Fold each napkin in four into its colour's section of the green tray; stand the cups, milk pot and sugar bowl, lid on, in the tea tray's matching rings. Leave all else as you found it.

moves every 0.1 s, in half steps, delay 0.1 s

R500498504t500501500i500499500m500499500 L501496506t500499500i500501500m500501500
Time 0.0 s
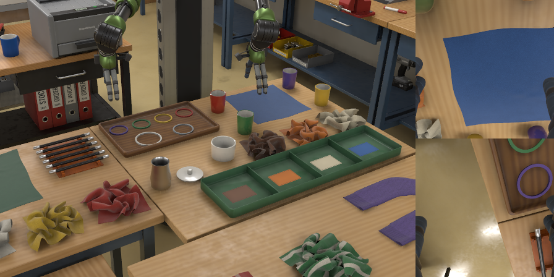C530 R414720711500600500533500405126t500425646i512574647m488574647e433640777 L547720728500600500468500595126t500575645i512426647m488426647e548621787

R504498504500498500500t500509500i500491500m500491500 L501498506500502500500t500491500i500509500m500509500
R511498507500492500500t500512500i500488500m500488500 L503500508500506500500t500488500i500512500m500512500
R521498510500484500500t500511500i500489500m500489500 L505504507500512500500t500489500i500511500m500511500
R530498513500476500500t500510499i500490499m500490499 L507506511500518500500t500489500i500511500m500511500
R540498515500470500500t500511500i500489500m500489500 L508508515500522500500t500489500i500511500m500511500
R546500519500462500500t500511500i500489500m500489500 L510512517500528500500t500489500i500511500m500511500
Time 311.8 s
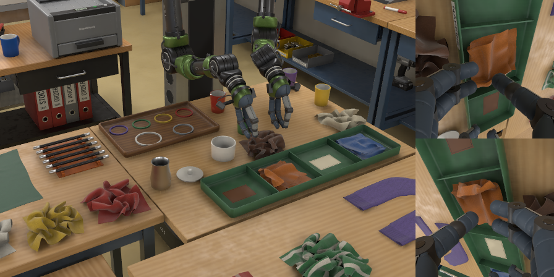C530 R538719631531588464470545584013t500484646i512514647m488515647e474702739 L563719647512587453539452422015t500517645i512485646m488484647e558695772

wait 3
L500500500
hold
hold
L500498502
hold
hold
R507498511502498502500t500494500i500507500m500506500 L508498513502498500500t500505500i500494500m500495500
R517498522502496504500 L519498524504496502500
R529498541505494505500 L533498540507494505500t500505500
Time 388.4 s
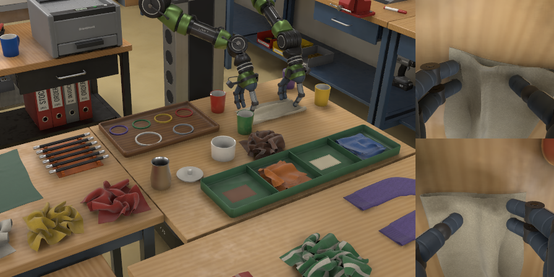C530 R540744723501600501448500585047t500467645i512531646m488531646e454652755 L585749751488599496556504417054t500536645i512464646m488467647e549649834

Lt500493500i500506500m500506499
Lt500486498i500511499m500510498
R500496500t500505500i500495500m500495500 L498502502t500481496i500514498m500513497
R498484500 L498492504t500483496i500513497m500512497
R496468500t500505500 L498476502t500492499i500508499m500508499
R494450499t500505500i500495500m500495500 L498460502500496500500t500508504i500496502m500494503
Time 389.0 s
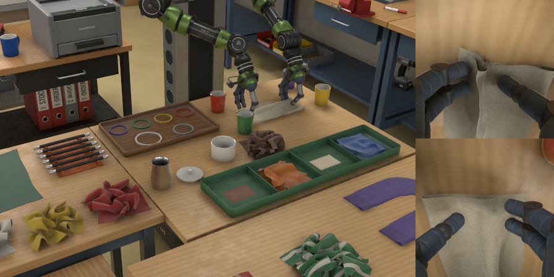C530 R540744723501600501448500585041t500470646i512528646m488528646e453652755 L585749751488599497556504417024t500520642i512477645m488479644e549649834

R491436495500502500500t500502500i500499500m500499500 L496450500502490498500t500515504i500490502m500487503
R498504502500500500500t500506498i500495499m500495499 L498504500500500500500i500490502
R500526504t500512497i500491498m500491498
Rt500514495i500489497m500489497 L502526502
Rt500511497i500491498m500491498
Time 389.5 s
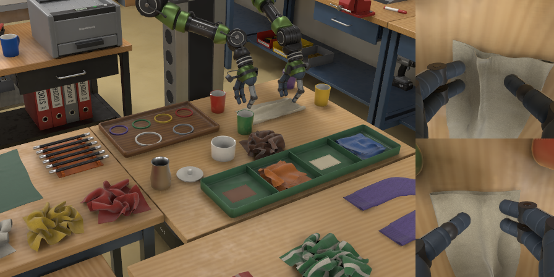C530 R539740723501600501448500586027t500478644i512522646m488522646e451652755 L584746751488599497557505418043t500531645i512470647m488470647e548649836

Rt500507498i500493499m500494499
Rt500489504i500507503m500507503
R498488498 L498490500
R496474496 L498482498
R491454491 L496468496500498500500
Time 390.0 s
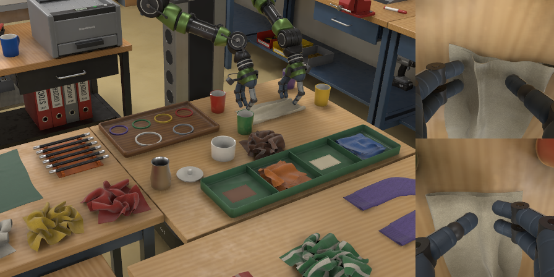C530 R539741723501600501448500585016t500484643i512517645m488517645e452652755 L585747751487599497557505418045t500532645i512469647m488469647e548649835

R488440487 L495460495500496498500
R486432484500502500500 L495454491502486496500
R486430482 L493454489503476494500
R486432480498504500500 L492456485503468494500
R485436478498504502500 L492458483503464492500
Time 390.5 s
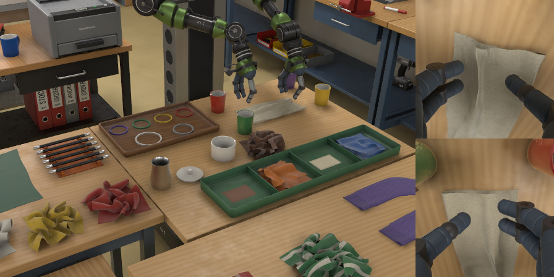C530 R537730720501600501449500586029t500476645i512522647m488522647e447651757 L584739750489599497561504421045t500532645i512469647m488469647e549648838

R485440478 L492462481505462491500
R485442476500504502500 L491464479505462491500
R485446478 L491468479503462492500
R483448478500504500500 L489468479501462494500
R483448478498504500500 L488470481502462496500
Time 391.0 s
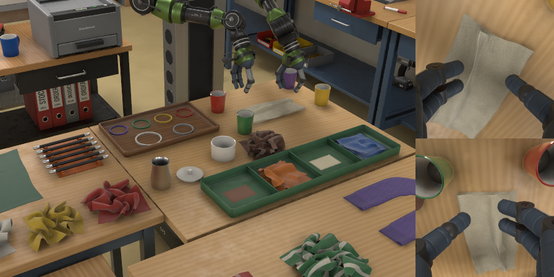C530 R534718715500600500451500587029t500476645i512522647m488522647e445651759 L583732746495600498579503439045t500532645i512469647m488469647e555649839

R481448478498506500500 L486472482502462498500
R481450478 L484474482502462498500
R481452478500506500500 L482474482502462498500
R481452478 L482476482502462498500
R479454476500504502500 L482478482504462500500
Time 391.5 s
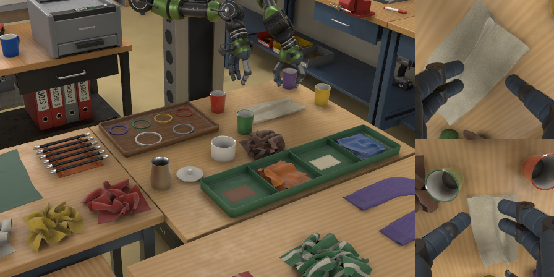C530 R531708711501600500454500589029t500476645i512522647m488522647e444650762 L580726742498600498592501462045t500532645i512469647m488469647e560650834

R479454478500504502500 L482478482504462500500
R479456478500506500500 L482478482502462500500
R482458480 L480478482502462498500
R482462480500504500500 L480480482502462498500
R484464482500504500500 L480482482502462500500
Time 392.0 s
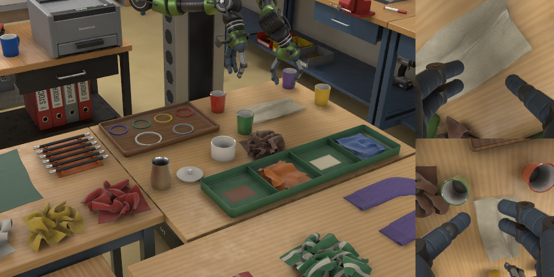C530 R527699706501600500457500590029t500476645i512522647m488522647e444650764 L577722739499600499599501487045t500532645i512469647m488469647e562652827

R484466482500506500500 L482484482502462500500
R486468484 L482484484502462500500
R486470486500504500500 L484484484502462500500
R488470485498504500500 L482484484502462500500
R488472487498506502500 L482486484500462500500
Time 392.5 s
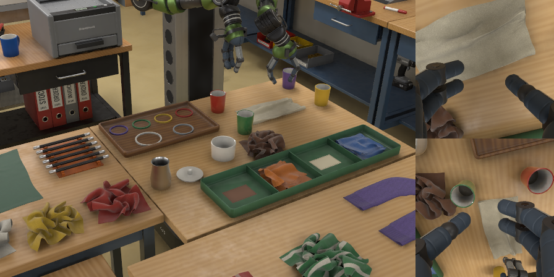C530 R524692702501600500459500591029t500476645i512522647m488522647e446650766 L573719735500600500599500514045t500532645i512469647m488469647e562653818

R488474487 L482488484500460500500
R490476487500504500500 L484488484500462500500
R493480489500504500500 L486488486500464500500
R495482491500504500500 L486490487500468500500
R495486493 L489492491500474500500
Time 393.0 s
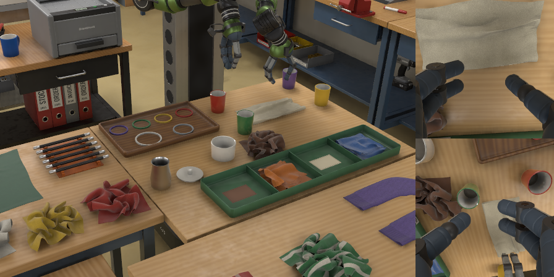C530 R522688700500600500462500593029t500476645i512522647m488522647e448650766 L570716731500600500592500539045t500532645i512469647m488469647e561654811

R495488495500502500500 L491494493500480500500
R496494498500502500500 L494496497
R498496500
hold
L498500502500498500500
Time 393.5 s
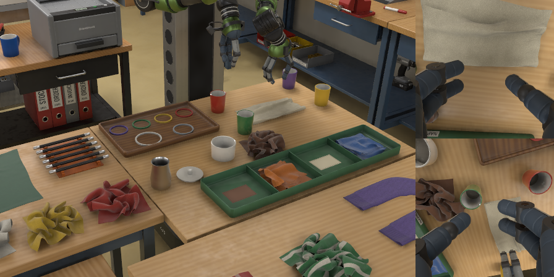C530 R522686698500600500464500593029t500476645i512522647m488522647e449651766 L568715730500600500586500551045t500532645i512469647m488469647e561653807

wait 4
L500498502
R498498504
hold
hold
hold
R500500504
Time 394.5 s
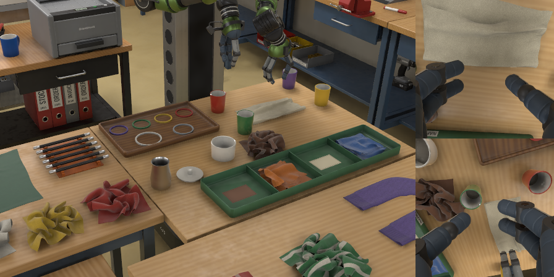C530 R521685698500600500464500593029t500476645i512522647m488522647e449651766 L568715730500600500586500551045t500532645i512469647m488469647e561653807

R500506502e500506500 L498506502e500506500
R500518502e500520500 L498518502e500520500
R498534502e500536500 L498534502e500536500
R498550502e498548500 L500550502e500548500
R498564502e496554502 L500564502e500554500
R500566502e498556502 L500566502e500556500
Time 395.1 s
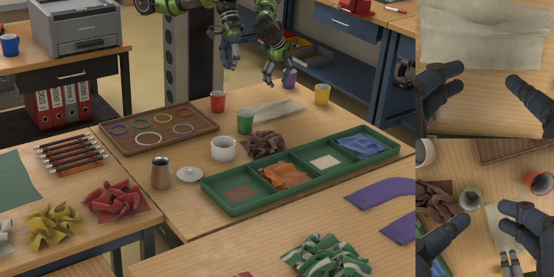C530 R521690698500600500464500593029t500476645i512522647m488522647e448655766 L568720730500600500586500551045t500532645i512469647m488469647e561658807

R500562502e498556500 L500562502e500556500
R500556502e500556500 L500556502e500556500
R500554502e500556500 L498554502e500556500
R498556502e500556500 L498556502e500556500
R498554502e500556500 L498554502e500556500
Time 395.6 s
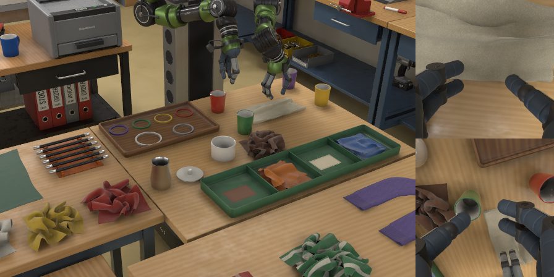C530 R522703698500600500464500593029t500476645i512522647m488522647e448666766 L568733730500600500586500552045t500532645i512469647m488469647e561669807

R498554502e500556500 L500554502e500556500
R500552502e500556500 L500552502e500556500
R500552502e500556500 L500554502e500556500
R500546502e502556498 L500548502e500556500
R500536502e502550498 L500536502e500550500
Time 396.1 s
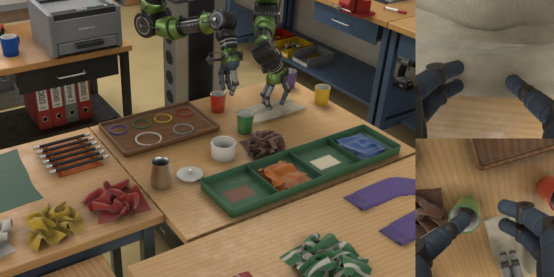C530 R521714698500600500464500593029t500476645i512522647m488522647e448677766 L568744730500600500586500551045t500532645i512469647m488469647e561680807

hold
hold
L498502502
hold
hold
hold
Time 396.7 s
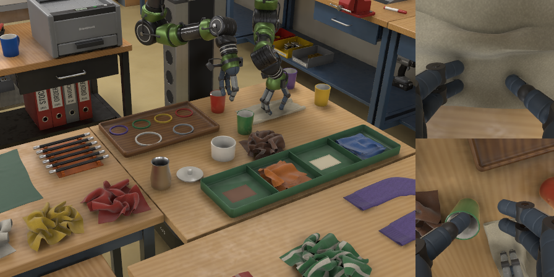C530 R522718698500600500464500593029t500476645i512522647m488522647e449683766 L568748730500600500586500551045t500532645i512469647m488469647e561686807

hold
L500502502
hold
L500504502
L500504502
L500506502
hold
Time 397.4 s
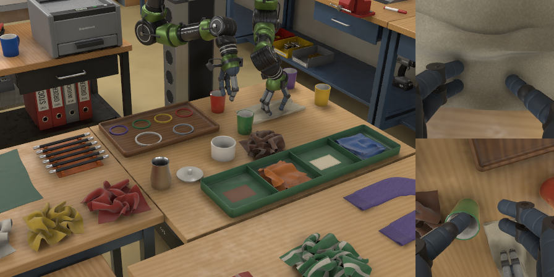C530 R522718698500600500464500593029t500476645i512522647m488522647e449683766 L568749730500600500586500551045t500532645i512469647m488469647e561686807

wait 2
L500504500500504500500
L500504500500508500500
L500502500500516500500i500499500
L500502500500524500500
L502502500500532500500
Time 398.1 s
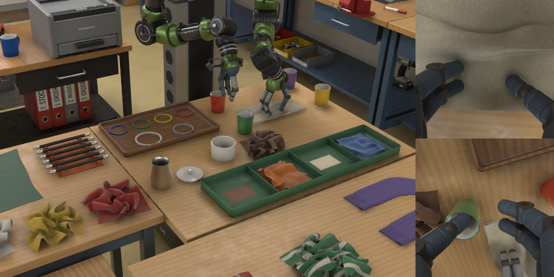C530 R522718698500600500464500593029t500476645i512522647m488522647e449683766 L568749730500600500588500547045t500532645i512469646m488470646e561686807

L502504500500538500500
L502504500500542498500
L500504500500544498500m500498500
L500504500500544498500m500498501
L502504502502544500500t500501501
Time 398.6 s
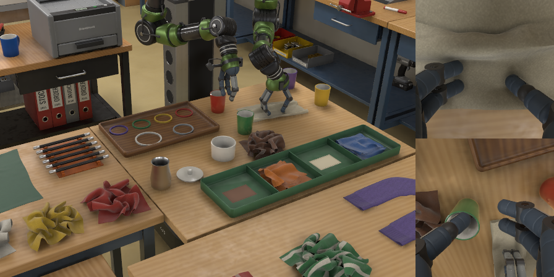C530 R522718698500600500464500593029t500476645i512522647m488522647e449683766 L568749729500600500597500523045t500532645i512469646m488470646e561686810

L502504502502544500500i500500501
L502504504500544500500
L500504502500544500500t500501500
L500504504500546500500i500501500
L502504504500546498500
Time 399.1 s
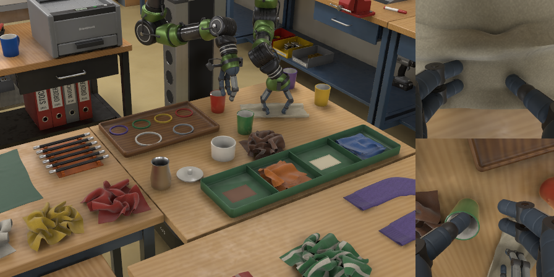C530 R522718698500600500464500593029t500476645i512522647m488522647e449683766 L569749729499600500600501494046t500532646i512468647m488469647e562686815

L502504504500546498500
L502504504500544498500i500501500
L503504506500544500500
L503506506500544500500
L501504506500544500500m500498500
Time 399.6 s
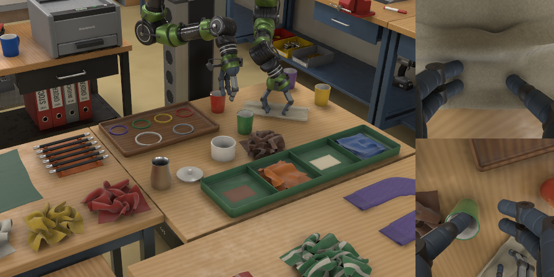C530 R522718698500600500464500593029t500476645i512522647m488522647e449683766 L569749729500600500593501464046t500532646i512469647m488469647e562686820

L499504506500546498500i500501500
L497506506500546498500
L495504507500546500500
L495504507498544500500
L495506507498544500500
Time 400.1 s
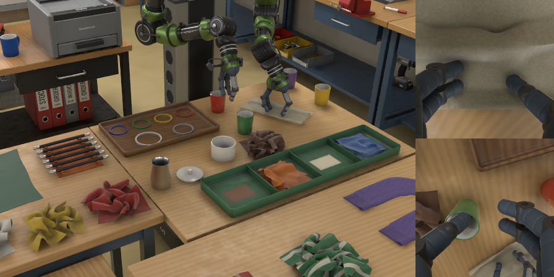C530 R522718698500600500464500593029t500476645i512522647m488522647e449683766 L569749729500600501578500438046t500532646i512470647m488469646e563685825

L495504509500544500500t500499500
L495504509500542500500
L495504509500540500500
L497506506500532500500
L497506506500526500500i500499501
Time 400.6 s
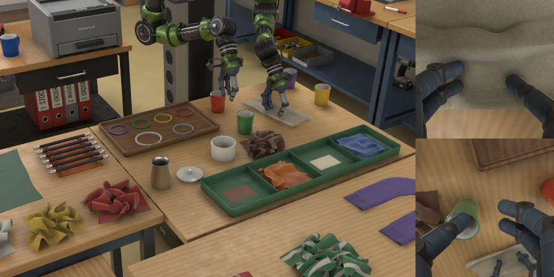C530 R522718698500600500464500593029t500476645i512522647m488522647e449683766 L568749730500600500558500418045t500532645i512470646m488469646e563684830

Lm500498501
L499506506500510500500
L500506504i500498500
Lm500497501
hold
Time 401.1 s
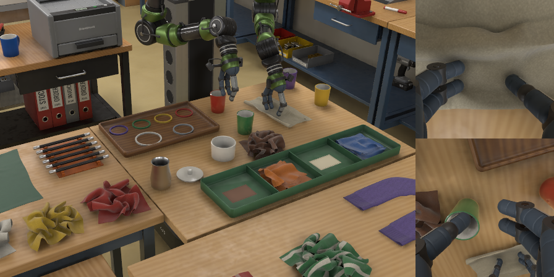C530 R522718698500600500464500593029t500476645i512522647m488522647e449683766 L567749730500600500550500413045t500532645i512470647m488469647e562684831

Lt500501500
hold
R503498506 L500500504
R508498513500498500500 L500488504
R515500528500494500500 L500478504
R525500543500490500500 L498468504498500500500m500499500
R526502547500490500500 L498470504i500501500m500501499
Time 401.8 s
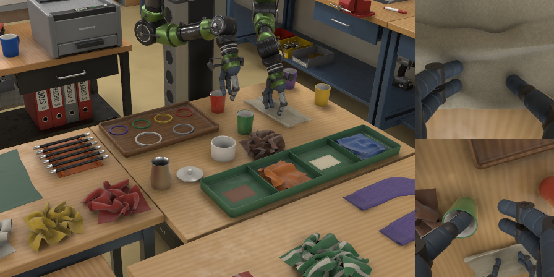C530 R523718700500600500463500593029t500476645i512522647m488522647e448683765 L568748731500600500550500413047t500532645i512468647m488467647e562684832

R518500534 Lm500502499
hold
L500496502
hold
R500500502
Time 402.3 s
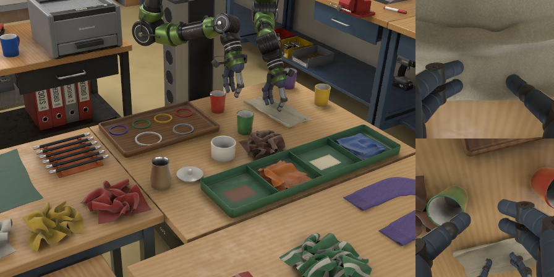C530 R526718706500600500459500591029t500476645i512522647m488522647e446683764 L568744731500600500550500413046t500532645i512469647m488469646e562683833

hold
R508502513500498498500t500499500i500502500m500502500 L499496506t500495500i500505500m500505500
R523506540502494498500 L500488514498500502500
R536514564502490496500i500501500 L501482526498500504500t500495500i500505500
R544520581504486496500 L501482540496500504500t500496500i500504500m500505500
R544526585504486496500 L502486552496500504500t500496499m500503499
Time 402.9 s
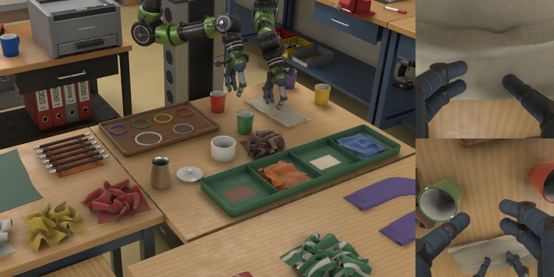C530 R529719710501600500457500590032t500475645i512524647m488524647e445683762 L568743733499600499550500413038t500528645i512473646m488473646e562683835

R544530587504486496500 L499490559496500504500t500498500m500502500
R544534585504486496500 L497494559498498504500t500495499i500503499m500503499
R544538583504486496500 L493498557498498504500t500500501i500501500m500500501
R542542582504486496500 L490500555i500500501
R540548582503488494500 L485504558498496502500i500499501
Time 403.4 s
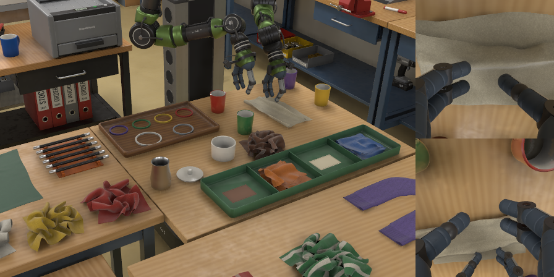C530 R538725727504600502448500586032t500475645i512524647m488524647e443683756 L567741743496600497550500414029t500523645i512477646m488477646e562679846

R540556580503488494500 L483506558498496502500t500501500
R537564574504488496500 L482510554498496504500
R531568561502490496500 L485514544498496502500
R525568541502492498500 L489522527
R519562526 L494526515
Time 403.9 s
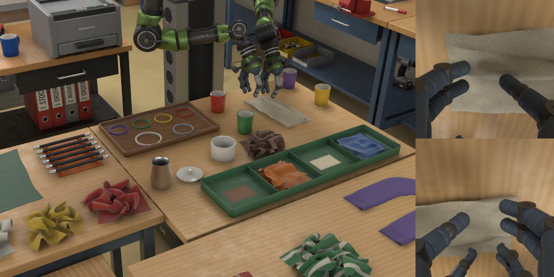C530 R546737742506600504441500581032t500475645i512524647m488524647e446684751 L564742754494600496552500415032t500525646i512476647m488475647e565674856

R512554513 L496528504
R505540505502498498500 L498522502
R502524502 L498514500
hold
hold
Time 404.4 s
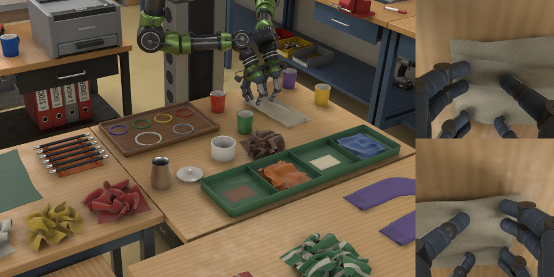C530 R549747746507600505439500580032t500475645i512524647m488524647e448684750 L564747756494600496553500415032t500525646i512476647m488475647e566673857

hold
hold
L500500500
hold
hold
R500500498
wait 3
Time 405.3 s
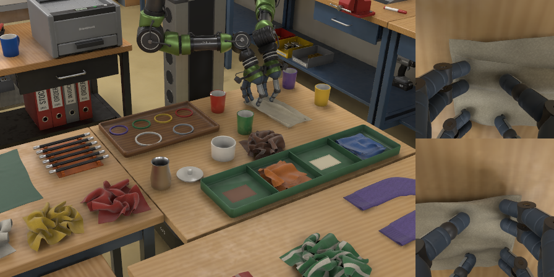C530 R549747745507600505439500580032t500475645i512524647m488524647e448684750 L564747756494600496553500415032t500525646i512476647m488475647e566673857

R498500502 L498502500
R498502504 L498504500
R499502506
R499504506 L500504500
hold
L500502500
